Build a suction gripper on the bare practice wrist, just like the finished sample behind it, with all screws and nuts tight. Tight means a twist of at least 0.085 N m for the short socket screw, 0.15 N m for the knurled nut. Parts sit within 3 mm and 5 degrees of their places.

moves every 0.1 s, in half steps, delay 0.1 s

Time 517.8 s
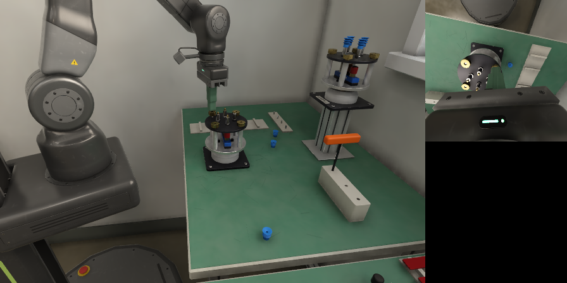C531 R500574419500600500462500592019e443446398

hold
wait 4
R500502500
R500504500
R499510497
R499514497
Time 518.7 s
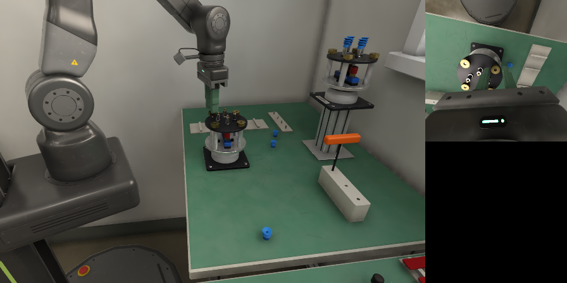C531 R500575419500600500462500592029e444446398

R500514500
R498510499500500500471
R498506499
R501502498
R501500498
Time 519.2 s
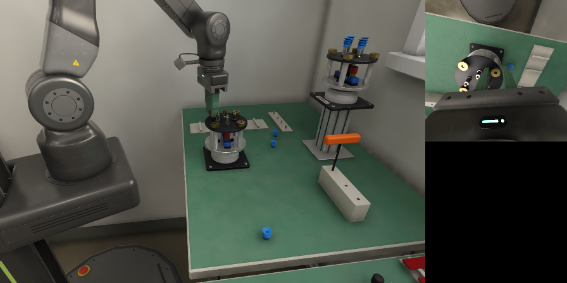C531 R500578419500600500462500592029e446447400

hold
hold
hold
hold
R498500499500550500500
R498500499500598500500
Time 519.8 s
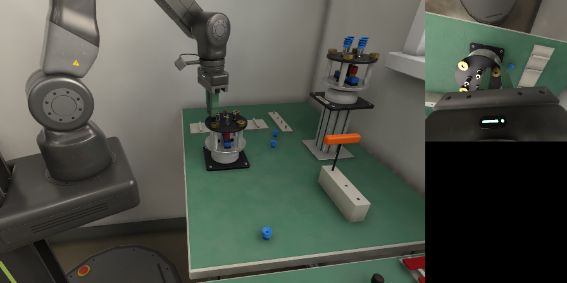C531 R500578419500600500476500597019e446447400

R498500499500614500500
R500500500500616500500
R500500500500618500500
R500500500500618500500
R500500500500616500500
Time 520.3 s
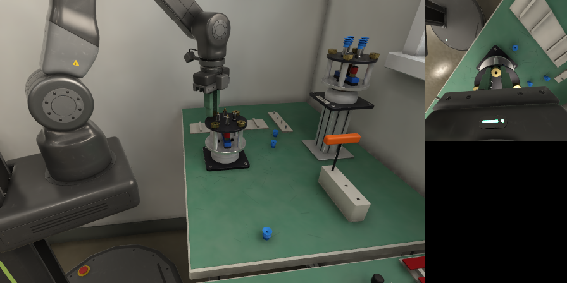C531 R501578419500600500576500565019e446447400

R499500502500616500500
R499500502500616500500
R500500500500616500500
R500498500500618500500
R498498499500618500500
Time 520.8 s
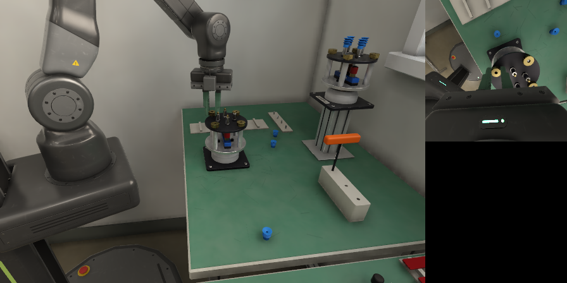C531 R500578419500600500592500461019e446447400

R498498499500616500500
R498498499500616500500
R498498499500616500500
R497498501500616500500
R497498501500618500500
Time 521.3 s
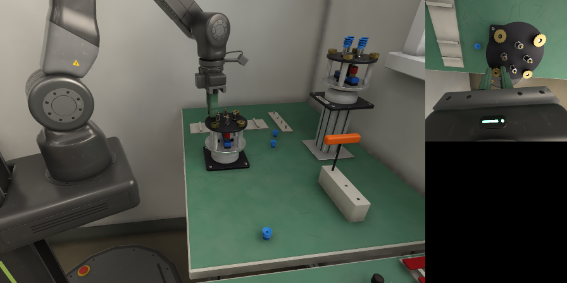C531 R500578419500600500507500400019e446447400

R497498501500618500500
R497498501500616500500
R497498501500616500500
R497498501500616500500
R498498499500616500500
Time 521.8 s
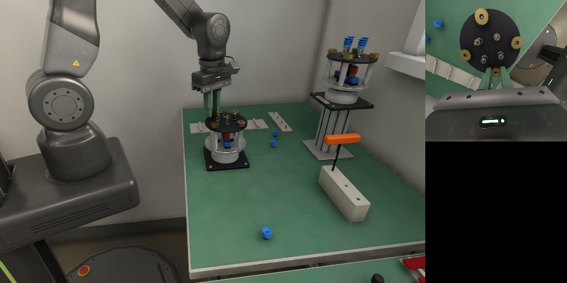C531 R500578419500600500414500449019e446447400

R498498499500616500500
R500498500500618500500
R498498499500618500500
R498498499500610500514
R498496499500574500509
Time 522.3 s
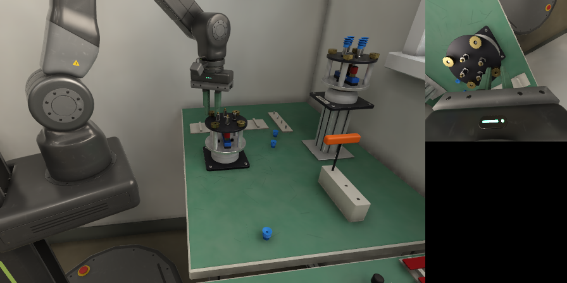C531 R500578419500600500415500553019e446447400

hold
R498496499500462500500
R498500499500408500500
R498500499500386500500
R498500499500382500500
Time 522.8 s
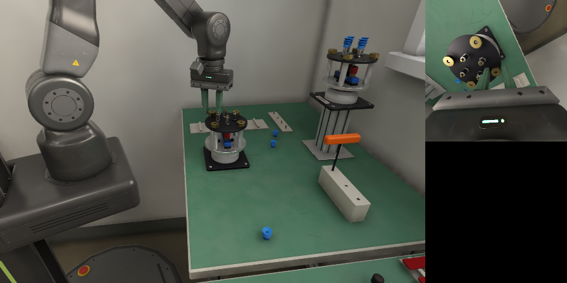C531 R500578419500600500401500513028e446447400

R499500497500382500500
R499500497500382500500
R498500499500380500500
R498500499500380500500
R500500500500382500500
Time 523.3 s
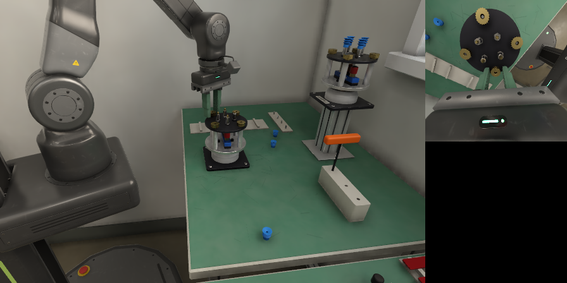C531 R500578418500600500446500416028e446447399

R500500500500382500500
R498500499500382500500
R498500499500382500500
R498498499500382500500
R500498500500382500500
